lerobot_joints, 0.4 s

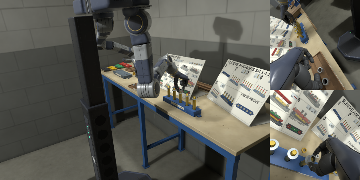R joints 44 7 -80 97 -21 -72 48, 442 -72 126, 1 -1 -100, 99 -15 1, 10, tips 15 29 124, 16 63 125, 7 45 63, -10 43 56, -22 41 51. L joints 77 61 -105 63 107 -74 -110, 384 370 102, 0 0 -100, 0 100 0, 19, tips 17 -23 107, 17 -71 108, 6 -43 74, -10 -40 66, -21 -39 59. Torso joints 809. Base. Camera -357 -979 595, 43 83 -35, 87 -48 -8
{"right_j1.pos": 44.4, "right_j2.pos": 6.8, "right_j3.pos": -80.1, "right_j4.pos": 96.9, "right_j5.pos": -20.6, "right_j6.pos": -72.0, "right_j7.pos": 47.8, "right_grip.pos": 11, "right_thumb_x.pos": 15.1, "right_thumb_y.pos": 28.6, "right_thumb_z.pos": 124.1, "right_index_x.pos": 16.0, "right_index_y.pos": 62.6, "right_index_z.pos": 125.4, "right_middle_x.pos": 6.5, "right_middle_y.pos": 44.8, "right_middle_z.pos": 63.1, "right_ring_x.pos": -10.1, "right_ring_y.pos": 43.1, "right_ring_z.pos": 55.9, "right_little_x.pos": -21.7, "right_little_y.pos": 41.4, "right_little_z.pos": 50.7, "left_j1.pos": 77.0, "left_j2.pos": 61.2, "left_j3.pos": -104.7, "left_j4.pos": 62.7, "left_j5.pos": 107.3, "left_j6.pos": -73.5, "left_j7.pos": -109.7, "left_grip.pos": 20, "left_thumb_x.pos": 16.5, "left_thumb_y.pos": -22.5, "left_thumb_z.pos": 106.8, "left_index_x.pos": 17.0, "left_index_y.pos": -70.7, "left_index_z.pos": 107.7, "left_middle_x.pos": 6.1, "left_middle_y.pos": -43.2, "left_middle_z.pos": 73.9, "left_ring_x.pos": -9.6, "left_ring_y.pos": -39.9, "left_ring_z.pos": 65.7, "left_little_x.pos": -21.1, "left_little_y.pos": -39.1, "left_little_z.pos": 59.2, "t1.pos": 809.1, "forward.pos": 0.0, "left.pos": 0.0, "turn_left.pos": 0.0}

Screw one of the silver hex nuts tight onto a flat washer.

{"right_j1.pos": 43.6, "right_j2.pos": 7.2, "right_j3.pos": -79.6, "right_j4.pos": 96.8, "right_j5.pos": -20.4, "right_j6.pos": -72.7, "right_j7.pos": 49.2, "right_grip.pos": 17, "right_thumb_x.pos": 14.9, "right_thumb_y.pos": 23.9, "right_thumb_z.pos": 124.1, "right_index_x.pos": 15.8, "right_index_y.pos": 67.4, "right_index_z.pos": 125.6, "right_middle_x.pos": 6.5, "right_middle_y.pos": 44.3, "right_middle_z.pos": 63.1, "right_ring_x.pos": -10.2, "right_ring_y.pos": 43.4, "right_ring_z.pos": 55.7, "right_little_x.pos": -21.3, "right_little_y.pos": 41.4, "right_little_z.pos": 50.7, "left_j1.pos": 77.1, "left_j2.pos": 61.2, "left_j3.pos": -104.8, "left_j4.pos": 62.7, "left_j5.pos": 107.3, "left_j6.pos": -73.6, "left_j7.pos": -109.7, "left_grip.pos": 20, "left_thumb_x.pos": 16.7, "left_thumb_y.pos": -23.3, "left_thumb_z.pos": 106.8, "left_index_x.pos": 16.2, "left_index_y.pos": -70.7, "left_index_z.pos": 107.4, "left_middle_x.pos": 6.1, "left_middle_y.pos": -43.3, "left_middle_z.pos": 73.2, "left_ring_x.pos": -9.6, "left_ring_y.pos": -39.9, "left_ring_z.pos": 65.0, "left_little_x.pos": -20.9, "left_little_y.pos": -39.0, "left_little_z.pos": 59.3, "t1.pos": 809.1, "forward.pos": -0.1, "left.pos": 0.1, "turn_left.pos": 0.0}
